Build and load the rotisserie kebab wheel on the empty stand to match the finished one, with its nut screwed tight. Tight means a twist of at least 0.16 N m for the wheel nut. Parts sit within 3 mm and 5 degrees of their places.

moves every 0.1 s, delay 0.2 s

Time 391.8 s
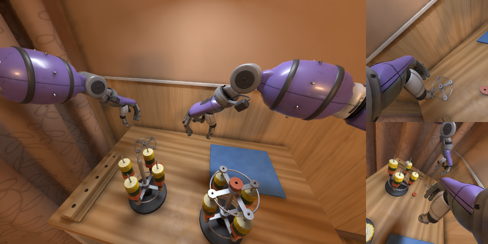C535 R515575338500600500406500535049t515514625i524578625m506579625r490540566e597532288 L445585371500600500462500407040t515480625i523425625m506426625r490460567e408510285

R500520500498500500500e501543509 L499521499498500500500e492519506
R500528500e501556512 L499529500498500500500e489526507
R500527501e500557511 L500527501e489526506
R500522500e499549509 L501521500e491522503
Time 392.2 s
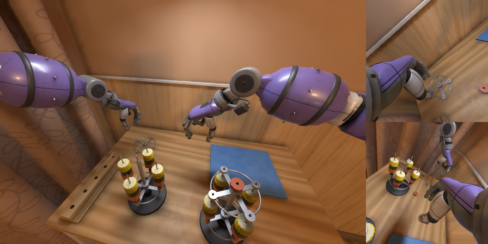C535 R514581337500600498406501535049t515514625i524578625m506579625r490540566e597547290 L444591370500600498462498407040t515480625i523425625m506426625r490460567e405516287

R500520499e498544508 L500518499e492521502
R500519499e497541508 L500517500e493521501
R500515500501500500500e496539508 L500514500501500500500e493520499
R500510500e494536509 L500509500e493518498
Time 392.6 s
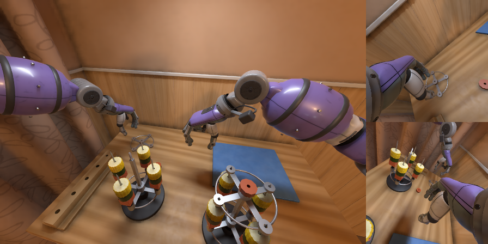C535 R516577329500600498406501535049t515514625i524578625m506579625r490540566e598553286 L446586362500600498463498407040t515480625i523425625m506426625r490460567e403511280

R500501500501499500500e493522506 L500499500501500500500
Re495509502 L500497500
R500499500
hold
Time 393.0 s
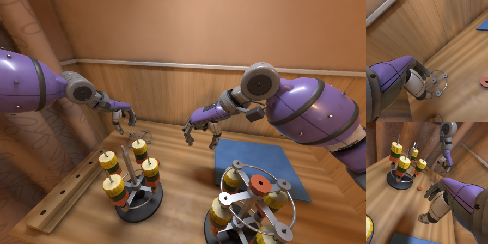C534 R515569324500600500406500534049t515514625i524578625m506579625r490540566e594553283 L445578357500600500462500407040t515480625i523425625m506426625r490460567e400505274

hold
L501505505
L503510510
L505516516
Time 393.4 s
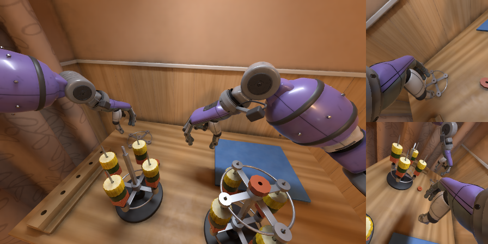C534 R515570324500600500406500534049t515514625i524578625m506579625r490540566e594554283 L445579357500600500463500407040t515480625i523425625m506426625r490460567e401506275

L506520520
L506521521501501500500
L506520521
L504519516
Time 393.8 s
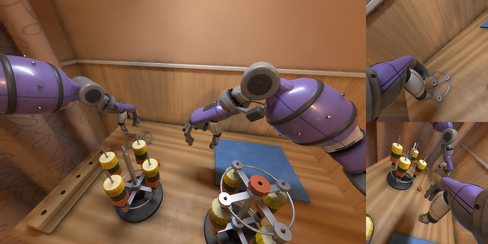C534 R515570324500600500406500534049t515514625i524578625m506579625r490540566e594554283 L447586365500600499462499407040t515480625i523425625m506426625r490460567e406512282

L503520511
L501517507
L500512504
L500507501
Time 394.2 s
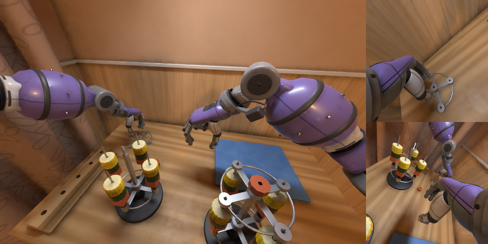C534 R515570324500600500406500534049t515514625i524578625m506579625r490540566e594554283 L449595371500600500462500408040t515480625i523425625m506426625r490460567e410518287

hold
hold
hold
L500501500
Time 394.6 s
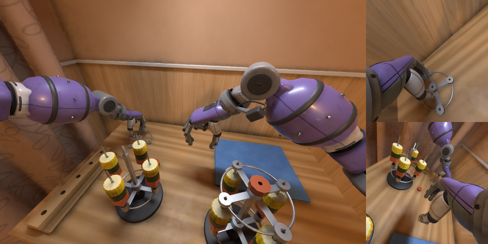C534 R515570324500600500406500534049t515514625i524578625m506579625r490540566e594554283 L449597372500600500462500408040t515480625i523425625m506426625r490460567e411519287

L500503501
L500506500
L500506500
L500505500
L500505500
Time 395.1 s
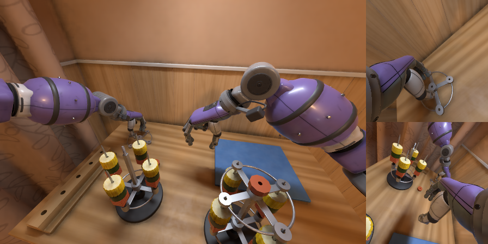C534 R515570324500600499406500534049t515514625i524578625m506579625r490540566e594554283 L449599372500600500462500408040t515480625i523425625m506426625r490460567e411520288

L500506500
L500506500
L500506500
L500506500
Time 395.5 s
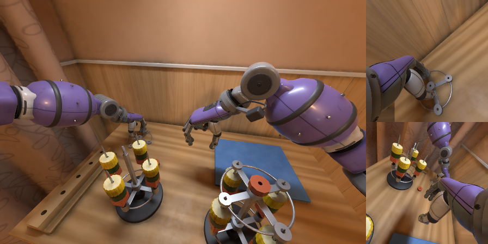C534 R515570324500600500406500534049t515514625i524578625m506579625r490540566e594554283 L449601372500600500462500408040t515480625i523425625m506426625r490460567e411521288

L500506500
L500505500
L500504500
hold
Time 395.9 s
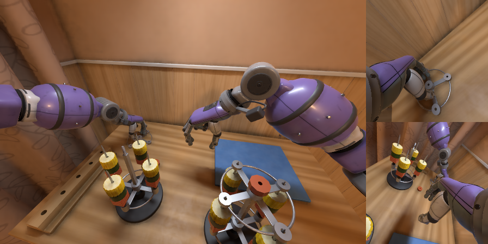C534 R515570324500600499406500534049t515514625i524578625m506579625r490540566e594554283 L449604372500600500462500408040t515480625i523425625m506426625r490460567e412523289

hold
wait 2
L500501500
hold
L500501500
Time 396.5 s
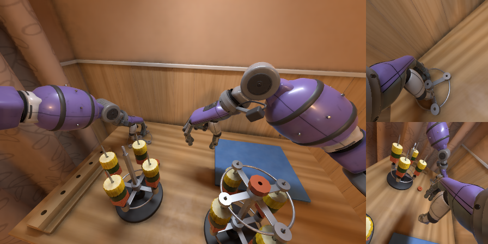C534 R515570324500600499406500534049t515514625i524578625m506579625r490540566e594554283 L449604372500600500462500408040t515480625i523425625m506426625r490460567e412523289

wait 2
Lt500498500i500502500m500502500
Lt500492500i500508500m500508500
Lt500488500i500512500m500512500
Lt500498500i500501500m500501500
Lt500492498i500504499m500503499r500500498
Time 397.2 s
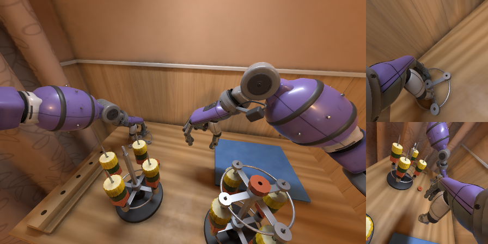C534 R515570324500600499406500534049t515514625i524578625m506579625r490540566e594554283 L449605372500600500462500408030t515476625i524430626m506431625r490460567e412523289

Lt501486496i499506498m500506498r500500497
Lt502479493i499511497m499511496r500500497
Lt502482495r500500497
Lr500500497
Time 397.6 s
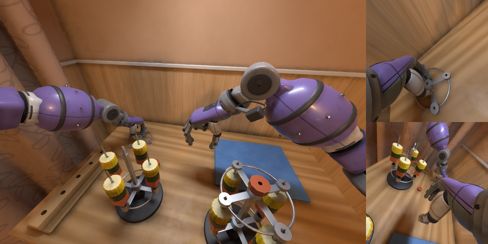C534 R515570324500600499406500534049t515514625i524578625m506579625r490540566e594554283 L449605372500600500462500408019t515469624i523436625m507434625r490460564e412523289

Lt501483495r500500497
Lr500500497
Lr500499497
hold
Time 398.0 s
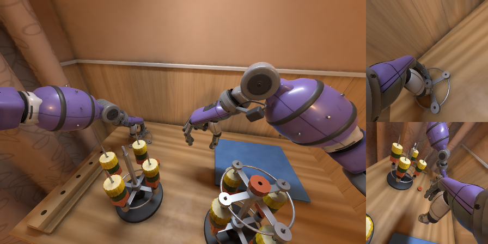C534 R515570324500600499406500534049t515514625i524578625m506579625r490540566e594554283 L449605372500600500462500408018t515468624i524436625m506435625r490460560e412523289

hold
L500497500r500499498
L500494500
L500490500
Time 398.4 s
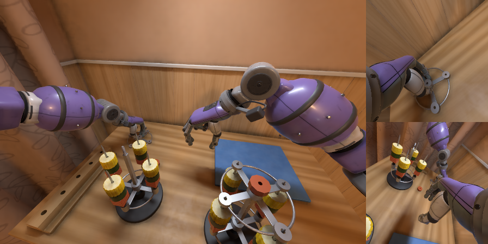C534 R515570324500600499406500534049t515514625i524578625m506579625r490540566e594554283 L449605372500600500462500408018t515468624i524436625m506435625r490459558e412523289

L500486499r500499499
L500481498
L500479497500499500500
L501476493
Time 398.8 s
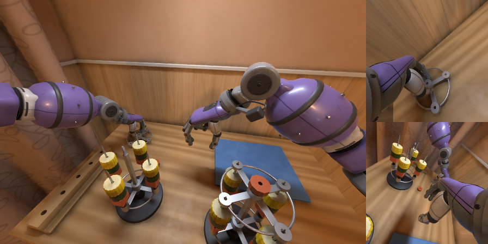C534 R515570324500600499406500534049t515514625i524578625m506579625r490540566e594554283 L449600371500600500462500408018t515468624i524436625m506435625r490457556e411520288

L503474489500499500500e490486489
L503473486500498500500e489486488
L503475484499497500500e489487487
L503474484e488489486
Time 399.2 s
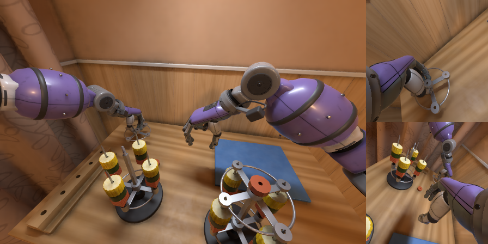C534 R515570324500600499406500534049t515514625i524578625m506579625r490540566e594554283 L449590369500600501463501407018t516468624i524436625m506435625r490457556e408514285

L503477484500498500500e490489487
L503475485500497500500e492486487
L503478485t500484494
L504480487499499500500
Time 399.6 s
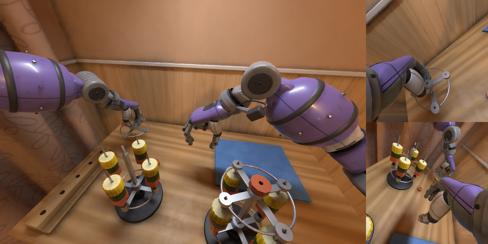C534 R515569324500600499406500534049t515514625i524578625m506579625r490540566e594553283 L451578361500600501467501406018t516468624i524436625m506435625r490457556e403507277

L503483489499498500500
L502485492
L502487493500499500500
L501490494
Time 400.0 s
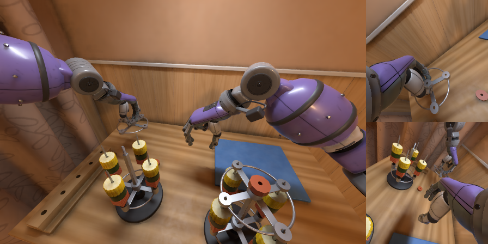C534 R515570324500600499406500534049t515514625i524578625m506579625r490540566e594554283 L452570356500600500470500405018t515468623i524436625m505435625r490457556e401503273

L501494496
L500497498
hold
hold
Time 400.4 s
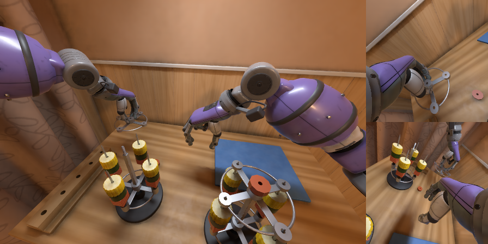C534 R515570324500600499406500534049t515514625i524578625m506579625r490540566e594554283 L453566353500600500470500404018t515468623i524436625m505435625r490457556e400502272

R500499500 L500499500
R500494500501500500500e498499500 L500494500e503491498
R500485500e495493498 L500484500501500500500e506479496
R500477499501500500500e493485496 L501475500e507470495
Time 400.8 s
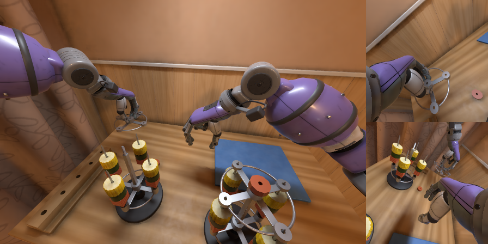C534 R515569324500600500406500534049t515514625i524578625m506579625r490540566e594553283 L452565353500600500470500404018t515468623i524436625m505435625r490457556e401500271

R500471499e493479495 L500470500501499500500e507467494
R500470499501500500500e492478495 L500470499501500500500e507469493
R500474500e493478494 L500473499501500500500e507472494
R500481500e494480492 L500480499e507477496
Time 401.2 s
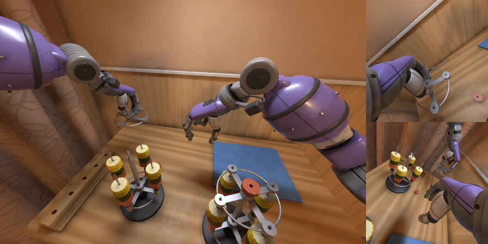C535 R515567328500600502406499533049t515514625i524578625m506579625r490540566e591557286 L453564356500600502472502404018t515468623i524436625m505435625r490457556e405498271

R500485500e493482491 L500485500e508481498
R500489500499501500500e492483489 L500489501499500500500e509484499
R500500501498501500500e493492490 L500501501498500500500e508493502
R500505501498500500500e495500496 L500507501
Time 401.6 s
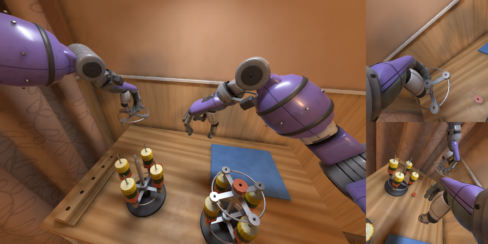C534 R515566333500600501407499536049t515514625i524578625m506579625r490540566e587555285 L453562363500600502469501405018t515468623i524436625m505435625r490457556e407496278

hold
hold
hold
L501497497
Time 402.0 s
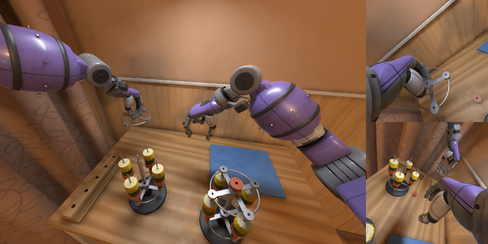C535 R515575338500600499406500535049t515514625i524578625m506579625r490540566e586562290 L452572367500600500471500404018t515468623i524436625m505435625r490457556e408503282

L502498494500499500500e496500497
L503498490500498500500e492502494
L503499485500497500500e490503493
L505496481501497500500e490499490
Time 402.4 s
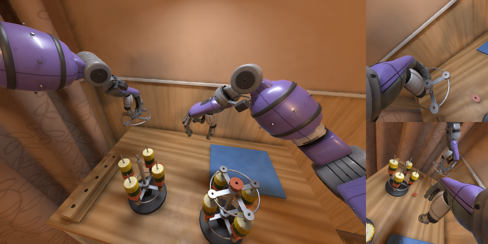C535 R515575338500600499406500535049t515514625i524578625m506579625r490540566e586562290 L453572365500600500472500404018t515468623i524436625m505435625r490457556e407503281

L506500477500496500500e491497490
L508494476501495499500
L508498472499495500500
L508496471500496500500
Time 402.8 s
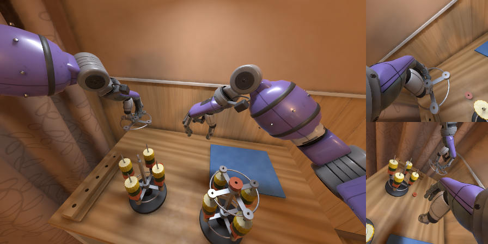C535 R515576338500600499406500535049t515514625i524578625m506579625r490540566e586563290 L456572355500600501478501402018t515468623i524436625m505435625r490457556e402502276

L508498470500496500500
L509499470500496500500
R500500500 L509500470
L509501470499499500500
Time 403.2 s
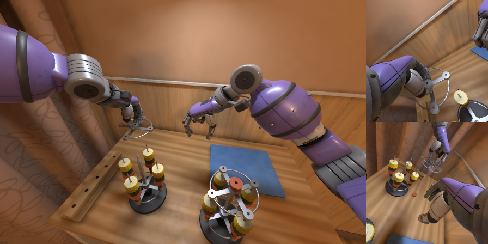C535 R515575338500600500406500535049t515514625i524578625m506579625r490540566e586562290 L459570342500600502485502401018t515468623i524436625m505435625r490457556e400498271

L508501471500499500500
L507502472
L508502474
L508502478
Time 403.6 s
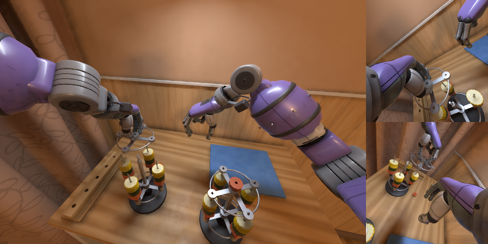C535 R515575338500600500406500535049t515514625i524578625m506579625r490540566e586562290 L463571329500600502486502401018t515468623i524436625m505435625r490457556e398497267

L507501480e498500497
L506501484t500484495i498508498m501510496e498501498
L504501487499500500500
L503500490
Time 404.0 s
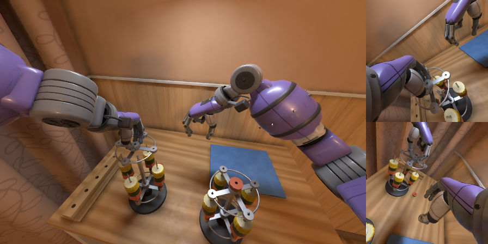C535 R515575338500600500406500535049t515514625i524578625m506579625r490540566e586563290 L466572320500600502486502401018t515468623i524437625m506435625r490457556e397496266

L502499493
hold
hold
L500500500
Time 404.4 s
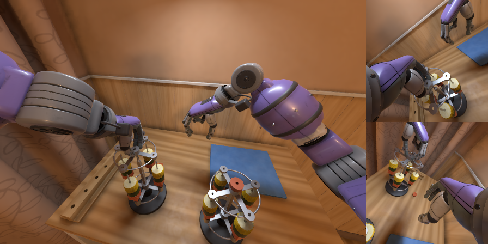C535 R515575337500600500406500535049t515514625i524578625m506579625r490540566e586562290 L467571317500600502486502401018t514469624i523437625m507435625r490457556e397495264

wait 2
L500500500
L500501500500499500500
L501501500500498500500
L502502499500497500500t502483495
L502502499500497500500
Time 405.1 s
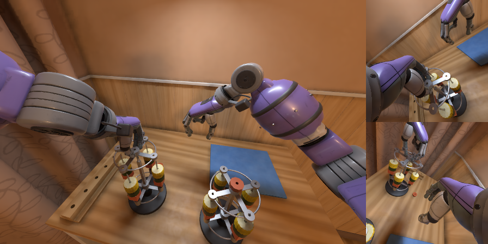C535 R515575337500600500406500535049t515514625i524578625m506579625r490540566e586562289 L467572316500600501488501401018t514469624i523437625m507435625r490457556e398495265

L501501500500498500500
L500501500500499500500
L500501500500499500500
hold
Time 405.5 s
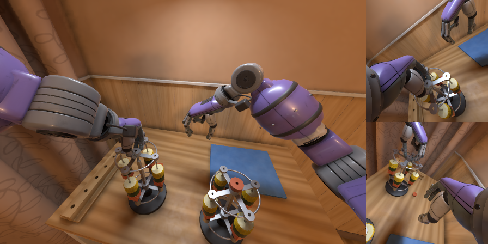C535 R515574337500600500406500535049t515514625i524578625m506579625r490540566e586562289 L467573316500600501491501400018t514469624i523437625m507435625r490457556e399495266

hold
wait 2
L499500500
L499501500t503483494
L500502500
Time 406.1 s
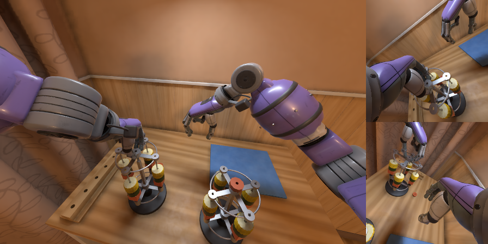C535 R515574337500600500406500535049t515514625i524578625m506579625r490540566e586562289 L467573316500600501491501400018t514469624i523437625m507435625r490457556e399495266

L501502500
L501502500
L500502500
L500503500
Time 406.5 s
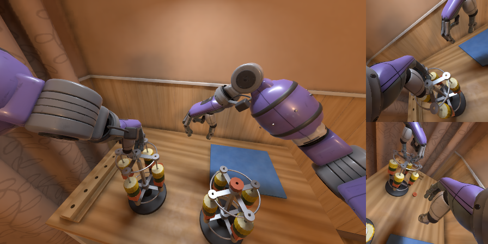C535 R515574337500600500406500535049t515514625i524578625m506579625r490540566e586562289 L467574316500600501491501400018t515469624i523437625m507435625r490457556e400495267

L500503500
L500503500
L500503500
L500503500
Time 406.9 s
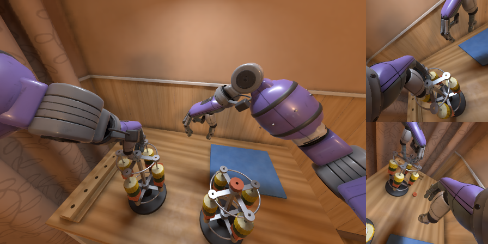C535 R515574337500600500406500535049t515514625i524578625m506579625r490540566e586562289 L467575316500600501491501400018t515469624i523437625m507435625r490457556e400496268

L500503500
L500503500
L500503500
L500504500
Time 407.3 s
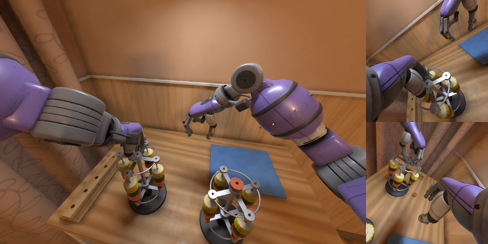C535 R515574337500600500406500535049t515514625i524578625m506579625r490540566e586562289 L467577316500600501491501400018t515469624i523437625m507435625r490457556e400496269

L500504500
L500503500
L500502500
L500502500
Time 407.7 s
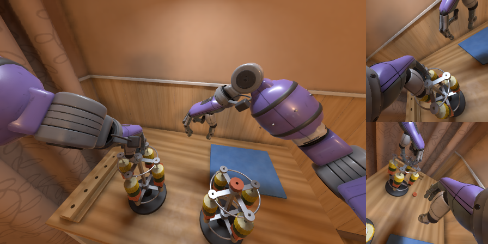C535 R515574337500600500406500535049t515514625i524578625m506579625r490540566e586562289 L467578316500600501491501400018t515469624i523437625m507435625r490457556e400497269

L500502500
L500502500
L500502500
L500502500
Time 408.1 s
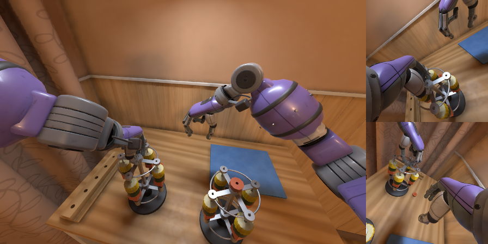C535 R515574337500600500406500535049t515514625i524578625m506579625r490540566e586562289 L467579316500600501491501400018t515469624i523437625m507435625r490457556e400498270

hold
L500500500
hold
hold
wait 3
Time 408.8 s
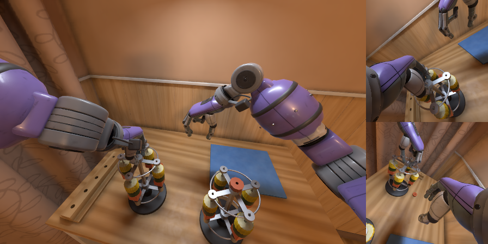C535 R515574337500600500406500535049t515514625i524578625m506579625r490540566e586562289 L467579316500600501491501400020t515470624i523436625m507434625r490457556e400498270

Lt502484495i499507498
Lt501492498i499503499m500505498
Lt500501500i500499500m500500501
Lm500499500
Lt500501500i500498500m500498500
Lt500501500i500498500m500498499
Lt500503500i500497500m500497500
Lt500509500i500493500m500493500r500502504
Lr500501505
Li500495500m500497500r500501506
Lr500501506
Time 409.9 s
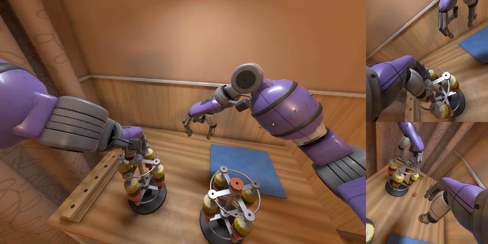C535 R515574337500600500406500535049t515514625i524578625m506579625r490540566e586562289 L467580316500600501491501400033t515477624i524430625m507428625r490458558e400498270

Lr500501505
hold
hold
L500496500
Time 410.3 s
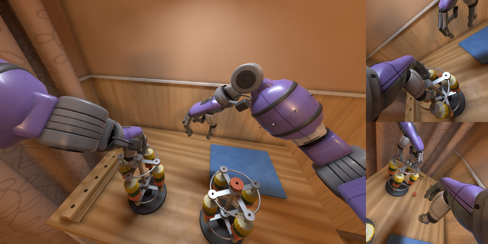C535 R515574337500600500406500535049t515514625i524578625m506579625r490540566e586562289 L467580316500600501491501400039t515480624i524426625m507426625r490460565e400498270

L500492500
L500487500
L498483501
L496481504500502500500
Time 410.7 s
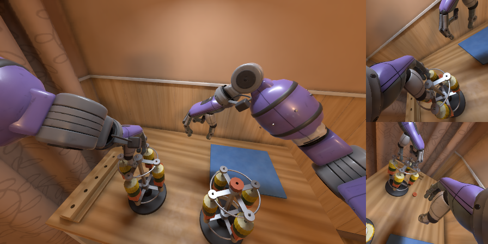C535 R515574337500600500406500535049t515514625i524578625m506579625r490540566e586562289 L467577316500600501491501400039t515480624i524426625m507426625r490460566e400496268

L494481506500505500500
L490487509501509500500
L486493513502512500500
L484498513502514500500
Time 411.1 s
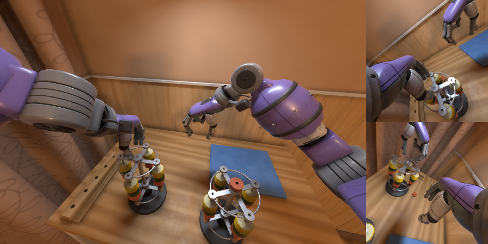C535 R515574337500600500406500535049t515514625i524578625m506579625r490540566e586562289 L465569318500600502486502401039t515480624i524426625m507426625r490460566e396495262

L484500513502514500500
L485501513502513500500
L486501513502513500500
L485501513502514500500
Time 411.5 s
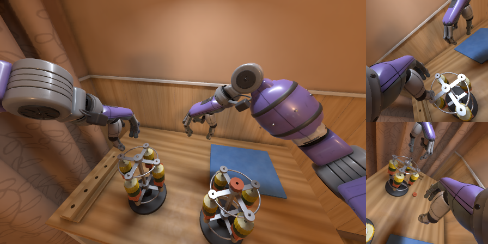C535 R515574337500600500406500535049t515514625i524578625m506579625r490540566e586562289 L459568324501600504466504406039t515480624i524426625m507426625r490460566e389502257

L485501513502514500500
L485500514502513500500
L485500514502514500500
L485500514502514500500
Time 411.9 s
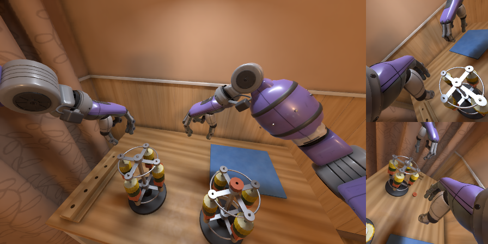C535 R514574337500600500406500535049t515514625i524578625m506579625r490540566e586562289 L452569330503600507448507415039t515480624i524426625m507426625r490460566e386507255

L484500514503513500500
L484500513503514500500
L483500513502514500500
L484500513502514500500
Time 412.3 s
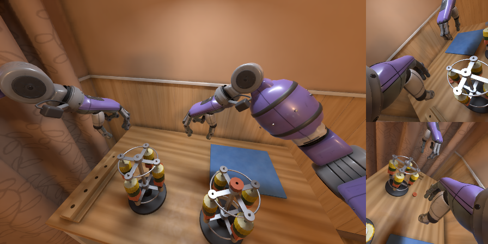C535 R515574337500600500406500535049t515514625i524578625m506579625r490540566e586562289 L446569336505599509431510428039t515480624i524426625m507426625r490460566e384513256

L484500514502514500500
L486500513502513500500
L487501512502512500500
L488501511502511500500
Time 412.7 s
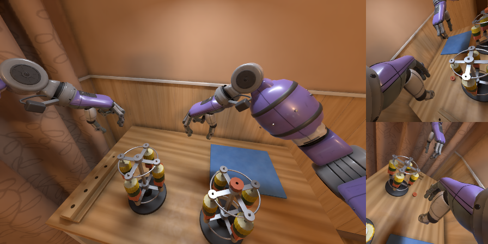C535 R515574337500600500406500535049t515514625i524578625m506579625r490540566e586562289 L439569342507599511418512444039t515480624i524426625m507426625r490460566e384517260

L490501510502509500500
L492500508502508501500
L493500506501506501500
L494500505501504500500
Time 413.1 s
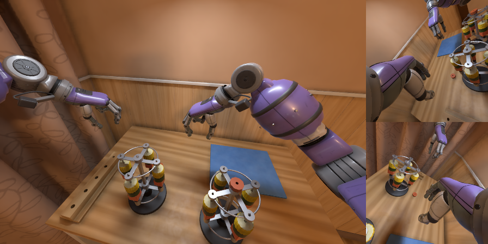C535 R515574337500600500406500535049t515514625i524578625m506579625r490540566e586562289 L434569347509599512410514458039t515480624i524426625m507426625r490460566e386519264

L496500503500503500500
L499500501500502500500
hold
L500500500
